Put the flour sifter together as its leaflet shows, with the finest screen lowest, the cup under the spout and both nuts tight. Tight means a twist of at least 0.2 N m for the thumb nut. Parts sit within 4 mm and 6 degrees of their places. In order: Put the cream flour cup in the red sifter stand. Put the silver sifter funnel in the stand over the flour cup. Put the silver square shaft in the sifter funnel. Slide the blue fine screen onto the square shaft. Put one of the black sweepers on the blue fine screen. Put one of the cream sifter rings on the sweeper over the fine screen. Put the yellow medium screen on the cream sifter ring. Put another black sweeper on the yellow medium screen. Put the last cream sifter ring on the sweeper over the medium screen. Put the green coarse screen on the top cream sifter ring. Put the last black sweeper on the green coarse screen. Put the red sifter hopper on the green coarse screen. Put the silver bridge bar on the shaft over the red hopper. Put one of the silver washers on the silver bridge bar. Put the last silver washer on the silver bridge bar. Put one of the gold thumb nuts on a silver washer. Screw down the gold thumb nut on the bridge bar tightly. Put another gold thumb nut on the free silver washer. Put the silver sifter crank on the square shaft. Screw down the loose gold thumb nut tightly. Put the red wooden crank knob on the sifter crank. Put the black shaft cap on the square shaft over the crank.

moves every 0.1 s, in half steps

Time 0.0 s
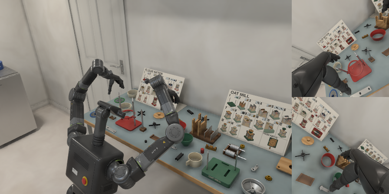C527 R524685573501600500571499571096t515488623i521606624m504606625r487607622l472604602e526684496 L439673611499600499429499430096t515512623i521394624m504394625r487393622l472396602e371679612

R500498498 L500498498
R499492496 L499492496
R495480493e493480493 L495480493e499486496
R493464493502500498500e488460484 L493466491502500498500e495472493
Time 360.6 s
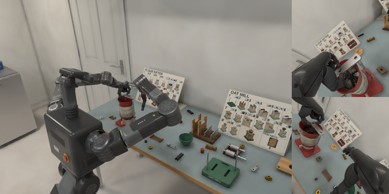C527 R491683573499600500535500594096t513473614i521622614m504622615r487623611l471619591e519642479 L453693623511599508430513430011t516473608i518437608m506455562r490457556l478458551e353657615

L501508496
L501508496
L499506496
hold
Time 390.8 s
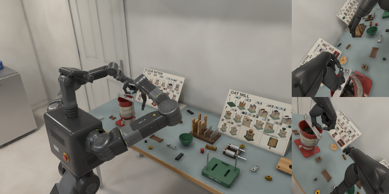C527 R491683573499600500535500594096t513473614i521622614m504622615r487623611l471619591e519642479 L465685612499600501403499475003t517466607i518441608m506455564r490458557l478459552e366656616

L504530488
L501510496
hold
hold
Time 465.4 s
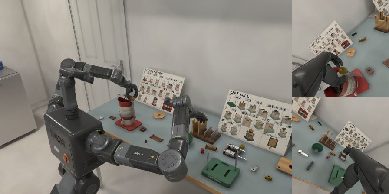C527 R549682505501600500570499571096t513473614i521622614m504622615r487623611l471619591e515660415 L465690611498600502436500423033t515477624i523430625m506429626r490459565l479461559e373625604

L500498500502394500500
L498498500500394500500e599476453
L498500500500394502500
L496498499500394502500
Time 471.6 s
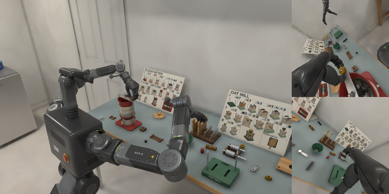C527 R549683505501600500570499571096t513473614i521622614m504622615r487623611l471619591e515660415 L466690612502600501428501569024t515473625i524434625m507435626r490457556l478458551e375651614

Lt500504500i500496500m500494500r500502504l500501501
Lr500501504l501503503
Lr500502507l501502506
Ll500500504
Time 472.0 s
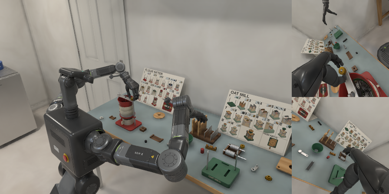C527 R549683505501600500570499571096t513473614i521622614m504622615r487623611l471619591e515660415 L466690612502600501428501569033t515477625i524430625m507429626r490459560l478460554e375651614

L496498501500490498500r500500504l500500502
L496498501500476498500r500500502l500500502
L496498499500458500500r500500502
L496498497500442500500
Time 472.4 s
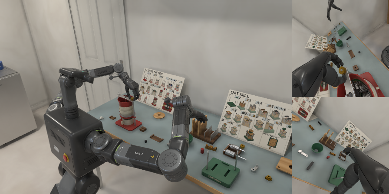C527 R549683505501600500570499571096t513473614i521622614m504622615r487623611l471619591e515660415 L466690612502600502417501556033t515477625i524430625m507429626r490459564l478460558e371650614

L496498499500428500500r500500502l500500501e455464493
L498498500500418500500e462442484
L498496498500414500500
L498496498500416500500l501500501e490434474
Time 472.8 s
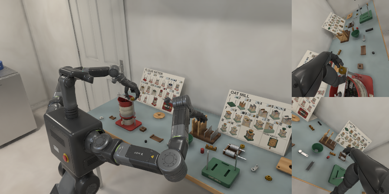C527 R549682505501600500570499571096t513473614i521622614m504622615r487623611l471619591e515660415 L465690612500600503400500504033t515477625i524430625m507429626r490459566l478460559e363640611

L498498498500416500500
L498498500500414500500l501501501
L500498500500412498500
L500498500500406500500
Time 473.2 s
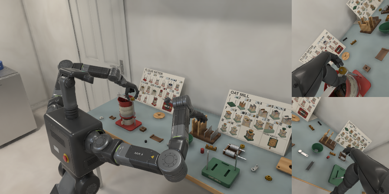C527 R549683505501600500570499571096t513473614i521622614m504622615r487623611l471619591e515660415 L465690612499600502416500446033t515477625i524430625m507429626r490459566l479461560e367628606

L498498500500398500500
L498498500500394500500
L498498500502394500500e597470453
L498500500500394502500
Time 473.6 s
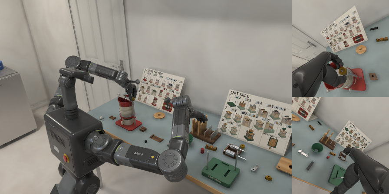C527 R549683505501600500570499571096t513473614i521622614m504622615r487623611l471619591e515660415 L466690611498600501474501403033t515477625i524430625m507429626r490459566l479461560e384620598

L498498500500394502500e601494453
L498500500500394502500
L498500498500394502500e589538478
L496502497498402502500
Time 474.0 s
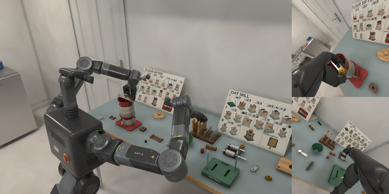C527 R549683505501600500570499571096t513473614i521622614m504622615r487623611l471619591e515660415 L466690612498600500548501412033t515477625i524430625m507429626r490459566l479461560e403622591

L496500497498416502500
L496498497500432500500
L496500497500450500500
L496498499498470500500
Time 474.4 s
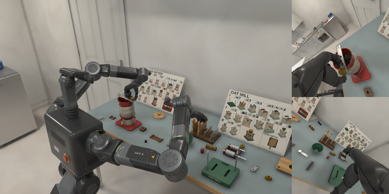C527 R549683505501600500570499571096t513473614i521622614m504622615r487623611l471619591e515660415 L466690611498600498585501447033t515477625i524430625m507429626r490459566l479461560e412629589

hold
L498498500500498500500
hold
hold
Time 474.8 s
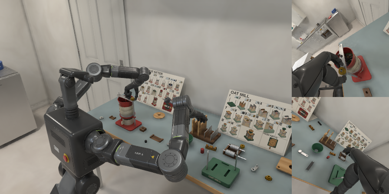C527 R549683505501600500570499571096t513473614i521622614m504622615r487623611l471619591e515660415 L466690611498600498588501452033t515477625i524430625m507429626r490459566l479461560e413630589

Lt500496500i500503500m500504500
Lt500494500i500505500m500506500
Lm500506500
Lt500495500i500505500m500506499
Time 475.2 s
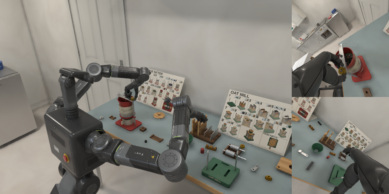C527 R549683505501600500570499571096t513473614i521622614m504622615r487623611l471619591e515660415 L466690611498600498588501452024t515473625i524434625m507434626r490459566l479461560e413630589

Lt500500499i500505500m500506499
L496498501i500505500m500501499
Lt500495499i499501500m499502499r500500499
Lt501489498i499501499m499503499r500500498l500499498
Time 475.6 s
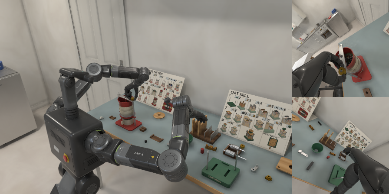C527 R549683505501600500570499571096t513473614i521622614m504622615r487623611l471619591e515660415 L466690611498600498587501452023t515474624i524437626m507436625r490459566l479461560e413630589

Lt501486497i499502498m499505498r500500497l500500497
Lt501490498m500504499r500500497
Lr500500497l501500497
L496498501500510500500r500500497
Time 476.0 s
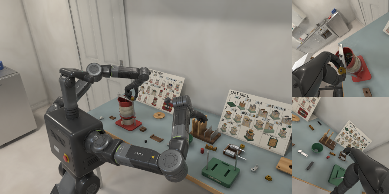C527 R549683505501600500570499571096t513473614i521622614m504622615r487623611l471619591e515660415 L466690611498600498587501452021t515472624i524436625m506436625r490460563l479461557e413630589

L496498499500522500500t500491498r500500497l501499498
L496498499500536500500r500500497l500500498e482478501
L496498501500548498500
L496498501500562498500t499491498r500499497l500500498
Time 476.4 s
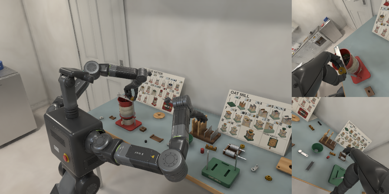C527 R549683505501600500570499571096t513473614i521622614m504622615r487623611l471619591e515659415 L466690611497600498573501432021t516472624i524436625m506436625r490460560l479461554e409626590

L496498501500572500500
L496498501500578500500t499489497i499504499m500504498r500499498e447478518
L496498501500578500500t499488497m500505498r500499498l500499499
L496498501500578500500t499487496i499505499
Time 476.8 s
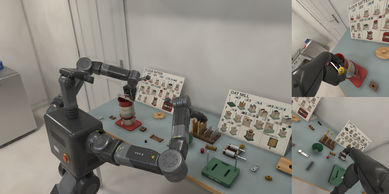C527 R549683505501600500570499571096t513473614i521622614m504622615r487623611l471619591e515660415 L466690611497600500528501404020t516472624i523436625m506437625r490459557l479460552e398622594

L496498501500578500500e433494528
L496498501500578498500r499499499l500499499
L496498501500578498500
L496498501498580500500e428518535
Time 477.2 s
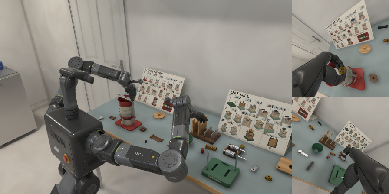C527 R549683505501600501570499571096t513473614i521622614m504622615r487623611l471619591e515660415 L466690611497600502472501404020t516471624i523436625m506437625r490458556l478459551e384623600

L495498503498578500500
L495498503500578500500t498488497
L495498503500578498500e439538529
L495498503498578498500
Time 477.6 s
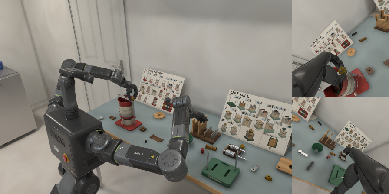C527 R549683505501600500570499571096t513473614i521622614m504622615r487623611l471619591e515660415 L465690611498600503425500434020t516471624i523436625m506437625r489457556l478459551e370629606

L495498503498578500500
L497498504500578500500
L497500504500578498500t497489497
L497500504498580498500e493548519
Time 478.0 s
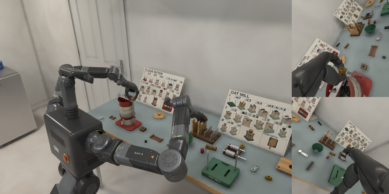C527 R549683505501600500570499571096t513473614i521622614m504622615r487623611l471619591e515660415 L465690611499600504401500485020t516471624i524436625m506436625r489457556l478459551e363639611

L497498504498578500500
L497498504498578500500
L498500502498578500500
L498500502498570500500
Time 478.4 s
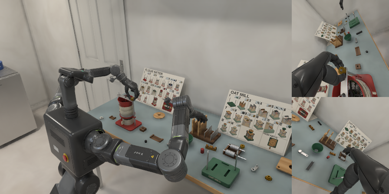C527 R549683505501600500570499571096t513473614i521622614m504622615r487623611l471619591e515659415 L465690612501600503408500539020t515471624i524436625m506436625r489457556l478459551e367648614

L498498502498558500500
L498498502498544500500e536510500
Re502502502 L498498502498530500500
L498498502500516500500
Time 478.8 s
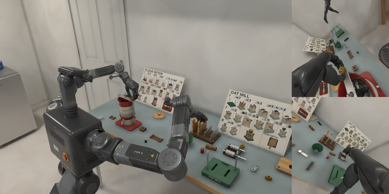C527 R549682505501600501570498571096t513473614i521622614m504622615r487623611l471619591e515659415 L466690612503600502426501567020t515471624i524436625m506436625r489457556l478459551e374651614

hold
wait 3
Lt499495499i500503499m500503499
Lt501500500i500501500m500501500
Lt500501500i500499500m500499500
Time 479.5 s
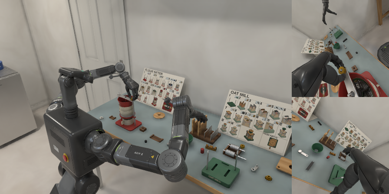C527 R549683505501600500570499571096t513473614i521622614m504622615r487623611l471619591e515660415 L466690612502600502428500569022t515472624i524435625m506435626r489457556l478459551e375652614

Lt500502500i500498500m500498500
Lt499502500i500498500m500497500
Lt499503500i500497500m500497500
Lt500504500i499495500m500495500r500500503l500500502
Li500496500r500501504l500501503
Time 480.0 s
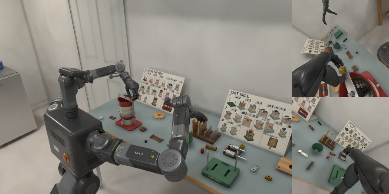C527 R549683505501600500570499571096t513473614i521622614m504622615r487623611l471619591e515660415 L466690612502600502428500569030t514476624i524430625m506431626r490458557l478459552e375652614

Li500498500r500502507l501502506
hold
L498498500500492500500r500500504l500500503e494492499
L498498500500480500500r500500502l500500502
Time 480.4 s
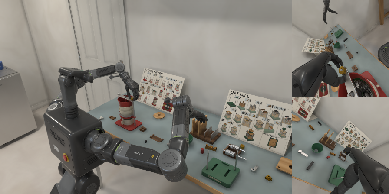C527 R549683505501600500570499571096t513473614i521622614m504622615r487623611l471619591e515659415 L466690612502600502425500566033t515477624i524429625m506429626r490459564l478460557e374651614

L496498499500462500500r500500502l500500502
L496500499500444500500l501501502
L496496499500430498500r500500502e452468494
L498496500500420498500e458448485
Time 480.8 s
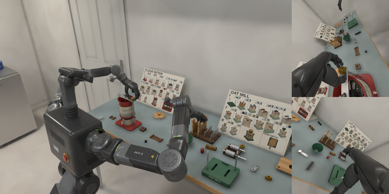C527 R549683505501600500570499571096t513473614i521622614m504622615r487623611l471619591e515660415 L465691612501600503404500529033t515477624i524429625m506429626r490459566l479461559e367647614

L498498500500416500500
L498496498500416500500e488434476
L498496498500416498500
L498496498500414498500
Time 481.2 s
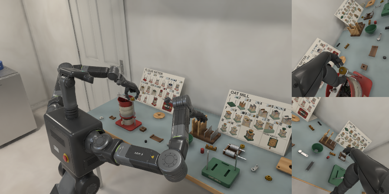C527 R549682505501600500570499571096t513473614i521622614m504622615r487623611l471619591e515660415 L465690612500600503405501470033t515477624i524429625m506429626r490459566l479461559e363634609

L498500500500410500500
L500498500500406500500
L500498500500400500500
L500498500500396500500
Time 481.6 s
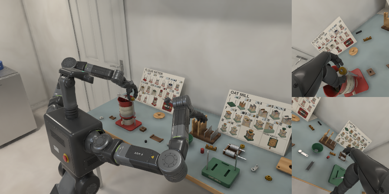C527 R549683505501600500570499571096t513473614i521622614m504622615r487623611l471619591e515660415 L465690612498600502446500416033t515477624i524429625m506429626r490459566l479461559e374624603

L498498500500394500500e595466452
L498500500500394502500
L498498500500394502500
L498500498500394502500
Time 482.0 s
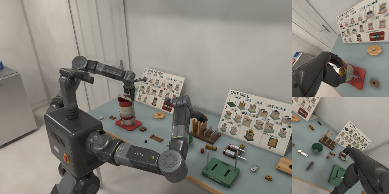C527 R549683505501600500570499571096t513473614i521622614m504622615r487623611l471619591e515660415 L466690612498600500518501402033t515477624i524429625m506429626r490459566l479461559e393620594

L496500497500394500500e587532475
L496500497500400502500
L496500499498414502500
L498500498498430500500
